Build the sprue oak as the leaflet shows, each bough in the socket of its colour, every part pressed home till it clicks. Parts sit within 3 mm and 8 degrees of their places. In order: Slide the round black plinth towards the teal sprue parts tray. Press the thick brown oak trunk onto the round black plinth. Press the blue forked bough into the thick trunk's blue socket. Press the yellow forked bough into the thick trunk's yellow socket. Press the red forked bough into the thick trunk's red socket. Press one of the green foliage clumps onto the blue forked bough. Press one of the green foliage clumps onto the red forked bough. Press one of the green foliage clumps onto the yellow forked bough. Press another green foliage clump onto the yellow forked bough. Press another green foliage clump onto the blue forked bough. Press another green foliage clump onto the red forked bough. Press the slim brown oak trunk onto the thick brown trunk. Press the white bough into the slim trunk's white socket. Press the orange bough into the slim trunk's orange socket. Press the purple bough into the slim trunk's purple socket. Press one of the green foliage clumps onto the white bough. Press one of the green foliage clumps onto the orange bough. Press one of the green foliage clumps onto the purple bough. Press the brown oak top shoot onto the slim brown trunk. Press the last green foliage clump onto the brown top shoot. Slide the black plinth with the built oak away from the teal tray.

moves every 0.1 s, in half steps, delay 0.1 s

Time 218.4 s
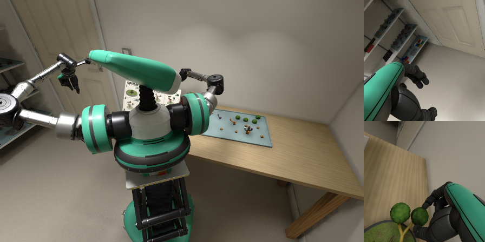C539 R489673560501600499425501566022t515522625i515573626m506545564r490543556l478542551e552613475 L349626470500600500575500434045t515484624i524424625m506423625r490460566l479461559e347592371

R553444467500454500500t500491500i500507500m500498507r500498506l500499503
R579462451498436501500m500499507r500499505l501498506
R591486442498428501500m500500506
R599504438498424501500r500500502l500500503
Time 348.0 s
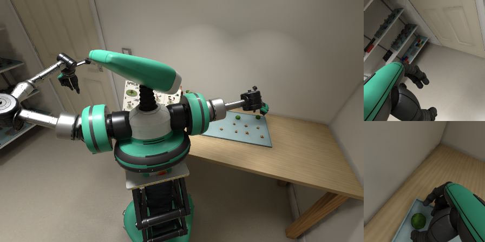C539 R656692517506593537598500482034t516513625i515580625m507544574r490541566l479539560e590614433 L349625470500600500575500434045t515484624i524424625m506423625r490460566l479461559e347592371

hold
R498502501
hold
hold
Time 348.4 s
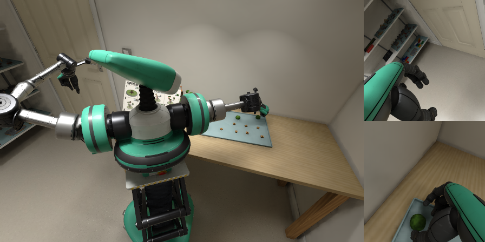C539 R657694516508593537598500480034t516513625i515580625m507544574r490541566l479539560e590617434 L349625470500600500575500434045t515484624i524424625m506423625r490460566l479461559e347592371

hold
hold
R500512500
R500526500498500501500
R501534502
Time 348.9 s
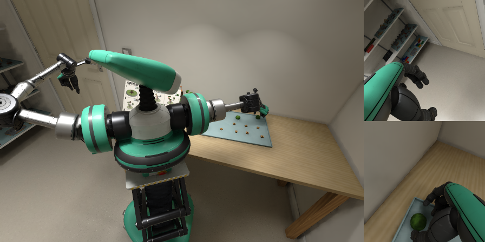C539 R657696517508593537598500480034t516513625i515580625m507544574r490541566l479539560e590618435 L349625470500600500575500434045t515484624i524424625m506423625r490460566l479461559e347592371

R501532502
R500524500
R499516498
hold
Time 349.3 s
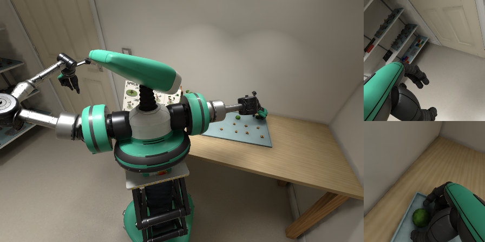C539 R657702517507593537598500480034t516513625i515580625m507544574r490541566l479539560e589623436 L349625470500600500575500434045t515484624i524424625m506423625r490460566l479461559e347592371

hold
R500500500
hold
Rt500503499i500497500
Rt500505499i500495500
hold
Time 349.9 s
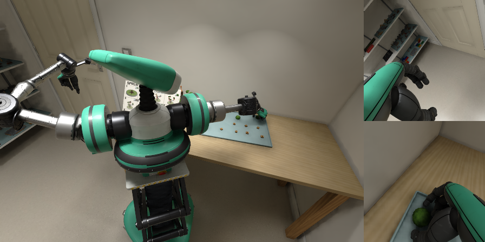C539 R657702517507593536598500480030t516516624i515578625m507544574r490541566l479539560e589624436 L349625470500600500575500434045t515484624i524424625m506423625r490460566l479461559e347592371

Rt499504500i499496500
Ri499496500
Rt500503500i500496500
Rt500503500i500496500
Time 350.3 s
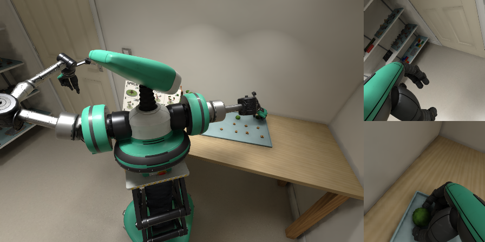C539 R657702517507593536598500480024t515519624i515573625m507544574r490541566l479539560e589624436 L349625470500600500575500434045t515484624i524424625m506423625r490460566l479461559e347592371

Rt500503500i500496500
Rt500503500i500496500
Rt500504500i500496500
Rt500502500i501497500
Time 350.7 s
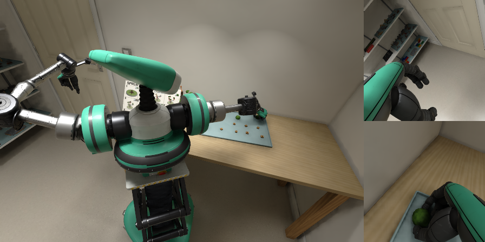C539 R657702517507593536598500480020t515522624i515570625m507544574r490541566l479539560e589624436 L349625470500600500575500434045t515484624i524424625m506423625r490460566l479461559e347592371

Rt500507499i501492498m500500498r500500498l500500498
Rt501513497i502487496m500500497r500500497
Rt501514497m500500497r500500497l501500497
Rt501515497i502487497m500500497r500500497
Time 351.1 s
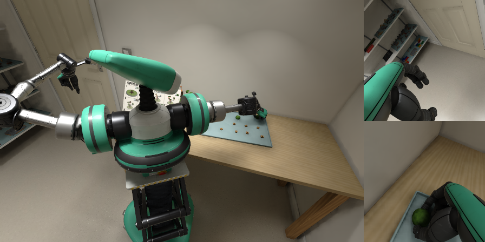C539 R657702517507593536598500480018t515523624i515568625m507544572r490541564l479539558e589624436 L349625470500600500575500434045t515484624i524424625m506423625r490460566l479461559e347592371

Rm500500497r500500497l501500498
Rm500500497r500500497l500500498
Rm500500497r500500497l500500498
hold
R500496500t501512497i501488497m500500497r500501497l500501498
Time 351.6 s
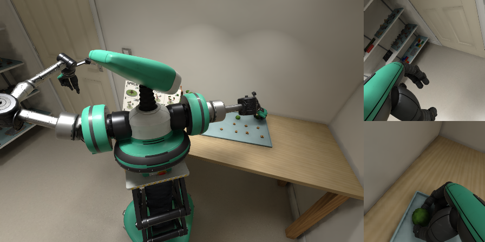C539 R657702517507593536598500480018t515523624i516568625m507544568r490540560l479540555e589624436 L349625470500600500575500434045t515484624i524424625m506423625r490460566l479461559e347592371

R500480500t501510498i501490498m500500497l500501498
R496462501500498500500t501509498i501491498m500500497l500501498
R472446507500486500500t501508499i501492499m500501498r500501499
R440442511500472500500t500507499i500493499l500501499
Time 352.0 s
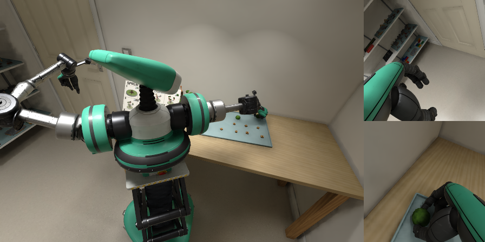C539 R656697517507593537598500481018t516523624i515569625m507544564r490541557l479541552e590617434 L349625470499600500575500434045t515484624i524424625m506423625r490460566l479461559e347592371

R408446516500460500500t500506499r499501499
R386456520500452500500m500500501r499501500
R374462524498448501500t500506499i501494499l500500501
R373462525498444501500m500500502r500500501
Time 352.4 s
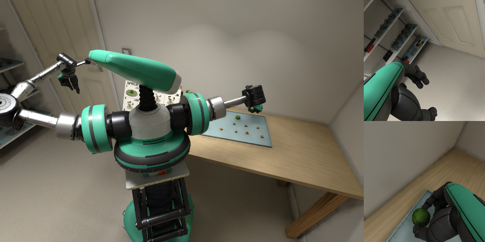C539 R640688520499593537600499505019t516523624i515569626m507545563r490542556l478542551e590604430 L349625470499600500575500434045t515484624i524424625m506423625r490460566l479461559e347592371

R373462525500442503500
R374462524501440502500t500505499r500500501
R374460527501440502500l501499501
R372460528501440502500
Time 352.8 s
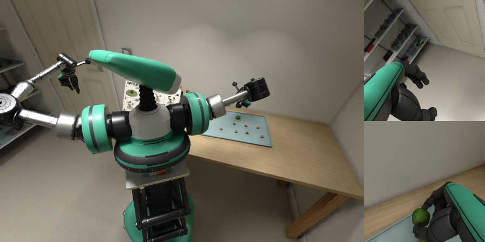C539 R610680525483593533588499548019t516523624i515569626m507545565r490542558l478541552e588591424 L349625470499600500575500434045t515484624i524424625m506423625r490460566l479461559e347592371

R374462530500438503500
R374462530498438501500e489480509
R374460530500438500500
R371458530501438502500
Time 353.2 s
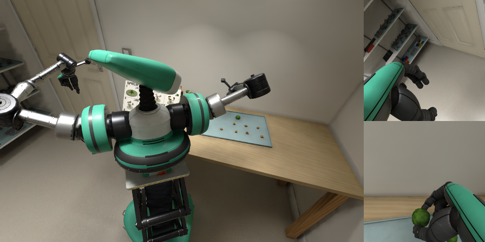C539 R587673530472593524565500576019t516523624i515569626m507545565r490542558l478541553e586588425 L349625470499600500575500434045t515484624i524424625m506423625r490460566l479461559e347592371

R371458530501438502500
R369458531501438502500
R368458529501440502500
R370460528501442502500
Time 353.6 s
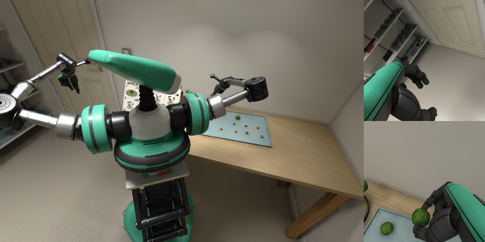C539 R557664536464593508522500598019t516523624i515569626m507545565r490542558l478541553e589600429 L349625470499600500575500434045t515484624i524424625m506423625r490460566l479461559e347592371

R378462526501448502500
R387466524500454503500e475670575
R399470523500460503500e451650584
R402476523500464500500
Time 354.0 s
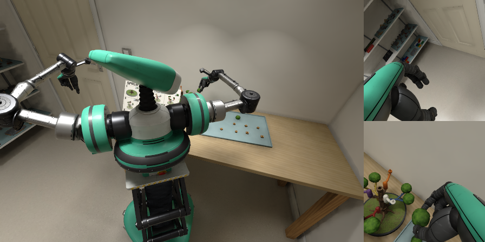C539 R536657540463593496490500599019t516523624i515569626m507545565r490542558l478541553e588622439 L349625470500600500575500434045t515484624i524424625m506423625r490460566l479461559e347592371

R424492516500472500500
R452510510500482500500m500499501r500500501
R481516502500492500500i501495499
hold
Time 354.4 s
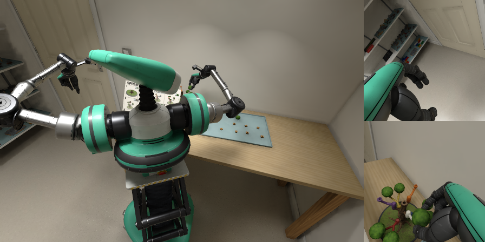C539 R520655543465593489470500595019t516523624i515569626m507544565r490542558l478541553e578637452 L349626470500600500575500434045t515484624i524424625m506423625r490460566l479461559e347592371

R502502499501500502500
hold
hold
Ri500494499
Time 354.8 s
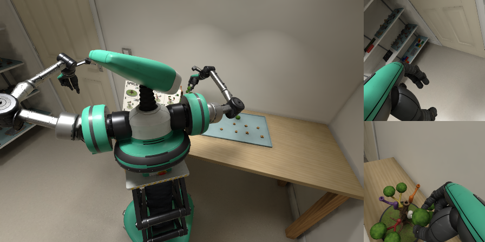C539 R520656543464593488469500595018t516523624i515569626m507544566r490542559l479541553e577638452 L349625470500600500575500434045t515484624i524424625m506423625r490460566l479461559e347592371

Rt500510498i501490498
R500500500t500514497i502486496m500501499r500500498l500501499
R500504500499500498500m500501498
R499508498t501516496i502485496m500501498r500501498l500501498
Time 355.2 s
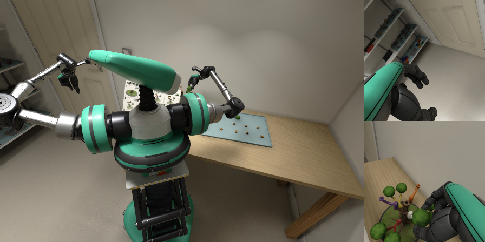C539 R519656543464593489469500595018t515523624i515568625m507544566r490542559l478541553e577638452 L349625470500600500575500434045t515484624i524424625m506423625r490460566l479461559e347592371

R499510498m500500498
R500510500r500501499
R501510502
R502510499
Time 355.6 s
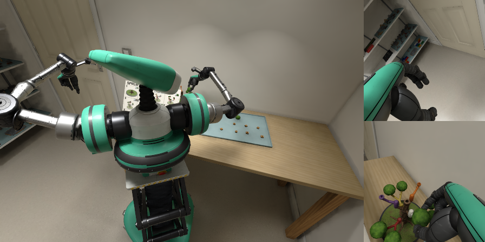C539 R519658543465593488469501595018t515523624i515568625m507545563r490543557l478542551e577638452 L349625470500600500575500434045t515484624i524424625m506423625r490460566l479461559e347592371

R502510499
R500510500
R500508500
hold
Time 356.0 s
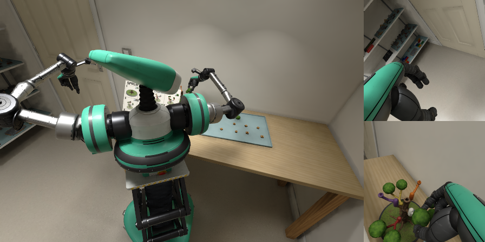C539 R520660543465593488469500595018t515523624i515568625m507545563r490543556l478542551e577638451 L349625470500600500575500434045t515484624i524424625m506423625r490460566l479461559e347592371

hold
R500502500
R500498500
hold
hold
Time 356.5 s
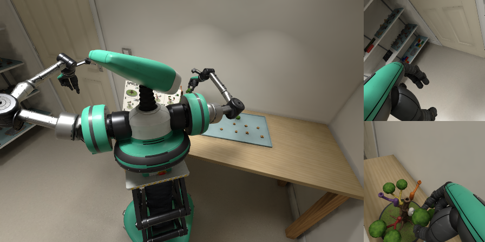C539 R519660543465593488469500595018t515523624i515568625m507545563r490543556l478542551e578638451 L349625470500600500575500434045t515484624i524424625m506423625r490460566l479461559e347592371

hold
R500498500
R500496500
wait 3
Rt501508499i501493499
R500498500t500499500i500499500
Ri500501500
R500500500t500499500i500501500
Rt500499500i500502500
Rt500498500i500503500
Rt500492500i500509500m500499504r500498503l501498502
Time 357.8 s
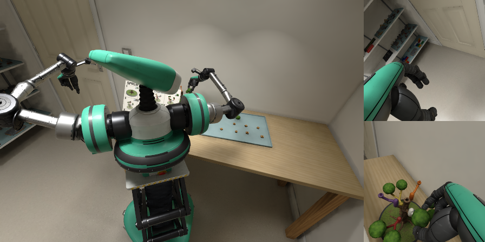C539 R519660543465593488469500595022t515520624i515571626m507545563r490543556l478542551e577638451 L349625470500600500575500434045t515484624i524424625m506423625r490460566l479461559e347592371

Rt500492500i500509500m500500506r500499504l501497503
Rt500495500m500500506r500498506l500498505
Rm499500506r500500504
Rm499499505r500500503
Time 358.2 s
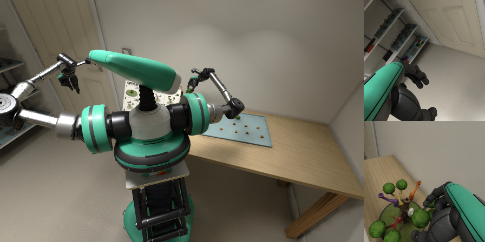C539 R519660543465593488469500595033t515513624i515580626m507544569r490541562l478539555e577638451 L349625470500600500575500434045t515484624i524424625m506423625r490460566l479461559e347592371

Rr500500502l501500502
Rm500500502r500500502
Rl501500502
R500490500r500499501l500500502
R500472500r500499501
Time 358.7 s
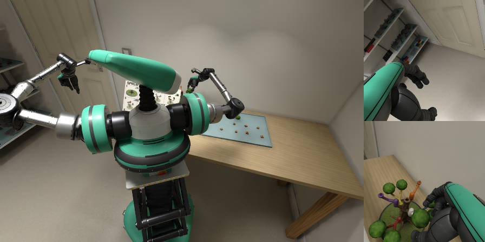C539 R519660543465593488469501595033t515513624i515580626m506544574r490541565l479539559e577638452 L349625470500600500575500434045t515484624i524424625m506423625r490460566l479461559e347592371

R513456490
R533450474502500496500
R553466461502500493500
R564490455502500493500
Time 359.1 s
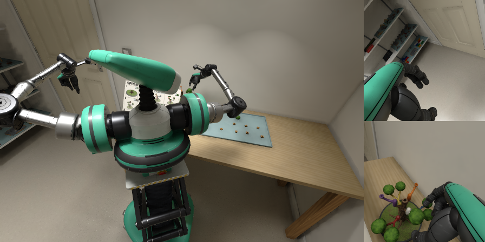C539 R524652540467594489469500595033t515513624i515580626m506544574r490541566l479539559e579635450 L349626470500600500575500434045t515484624i524424625m506423625r490460566l479461559e347592371

R564510452501500494500
R563520451502498493500e540340418
R569530446503498490500e519334420
R589538441503502490500e504378424
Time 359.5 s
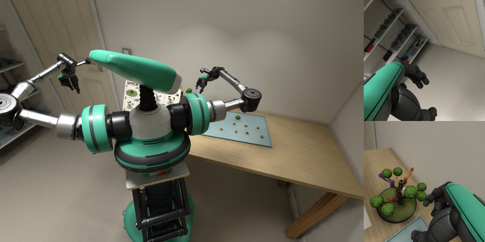C539 R539655529473596491468500595033t515513624i515580626m506544574r490541566l479539559e590606432 L349625470500600500575500434045t515484624i524424625m506423625r490460566l479461559e347592371

R599548438503502490500e502430428
R607552442504500489500
R612554451505500486500
R613554460503500488500
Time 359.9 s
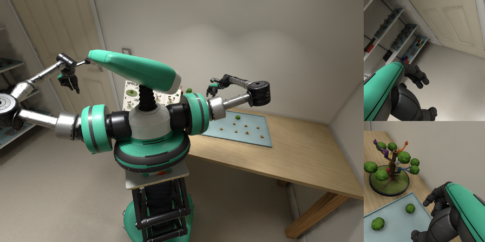C539 R558664519479598494469500595033t515513624i515580626m506544574r490541566l479539559e590596421 L349625470500600500575500434045t515484624i524424625m506423625r490460566l479461559e347592371

R613552473502500486500
R616550483503500485500
R618552492505500486500
R618552499503500488500
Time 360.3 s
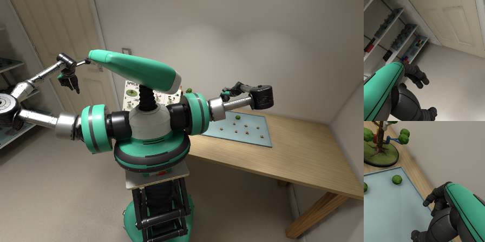C539 R582675514488599496469500595033t515513624i515580626m506544574r490541566l479539559e591597415 L349626470500600500575500434045t515484624i524424625m506423625r490460566l479461559e347592371

R619552503503500488500
R616550506503500488500
R602546504504500489500
R581542503503500490500
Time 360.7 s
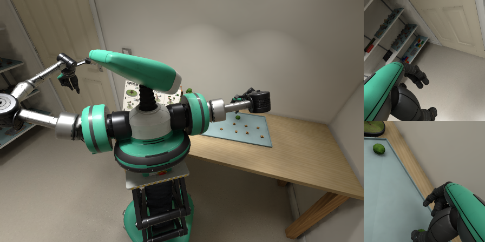C539 R606686515496600499469500595033t515513624i515580626m506544574r490541566l479539559e593606419 L349625470500600500575500434045t515484624i524424625m506423625r490460566l479461559e347592371

R551538501502500493500
R528534501501500494500
R513522500
R503508500
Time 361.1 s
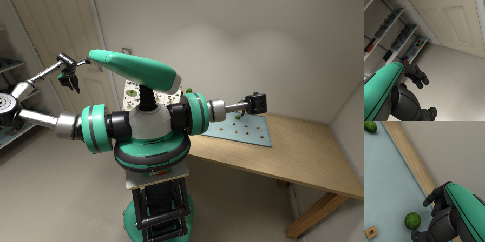C539 R616693515500600500469500595033t515513624i515580626m506544574r490541566l479539559e593612424 L349625470500600500575500434045t515484624i524424625m506423625r490460566l479461559e347592371

hold
hold
hold
hold
R500514500
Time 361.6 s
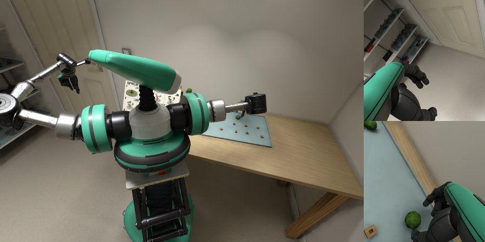C539 R616694515500600500469500595033t515513624i515580626m506544574r490541566l479539559e593612424 L349625470500600500575500434045t515484624i524424625m506423625r490460566l479461559e347592371

R499528498501500502500
R499534498
R500530500
R500524500
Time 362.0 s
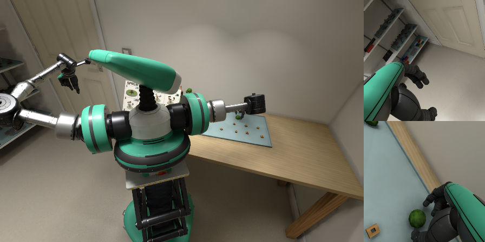C539 R616699515500600500469500595033t515513624i515580626m506544574r490541566l479539559e592614426 L349625470500600500575500434045t515484624i524424625m506423625r490460566l479461559e347592371

R500516500
R500508500
hold
hold
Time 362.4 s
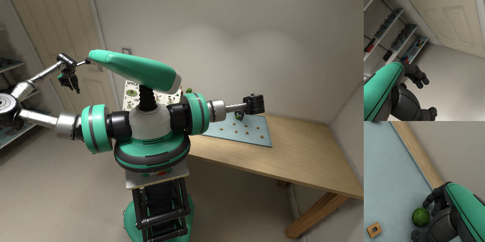C539 R616702515500600500469500595033t515513624i515580626m506544574r490541566l479539559e592616427 L349625470500600500575500434045t515484624i524424625m506423625r490460566l479461559e347592371

Rt500503500i500497500
Rt500505500i500495500
Rt500505500i500495500
Rt500504500i500494500
Rt500504500i500494500
Rt500504500i500494500
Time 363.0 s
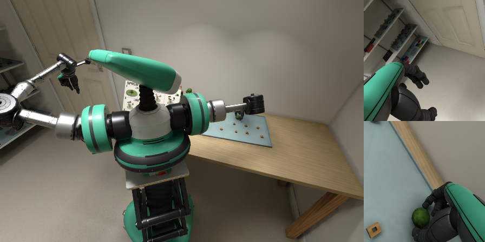C539 R616702515500600500469500595026t515518624i515574626m506544574r490541566l479539559e592616427 L349625470500600500575500434045t515484624i524424625m506423625r490460566l479461559e347592371

Rt500504500i500494500
Rt500504500i500493500
Rt500502499i500496499
Rt501508498i501491497m500500498r500500499l500500499
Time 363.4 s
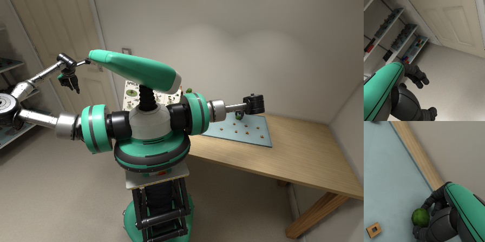C539 R616702515500600500469500595020t515521625i515569626m506543574r490541566l479539559e592616427 L349625470500600500575500434045t515484624i524424625m506423625r490460566l479461559e347592371

Rt501514497i502487496m500500497r500500497l501500497
Rt501516497i502486496m500500497
Rm500500497r500500497l501501497
R500496500t500513498i501488497m500500497r500500497
